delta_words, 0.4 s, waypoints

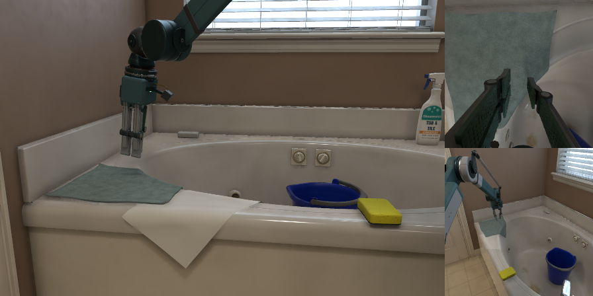R -261 247 1081, -15 99 7, 22 -4 98, 34. Camera 847, 0 23 97, 100 0 0

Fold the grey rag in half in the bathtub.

R left 52 down 29 away 91 tipnear 8 cw 18 tipleft 7 open 7
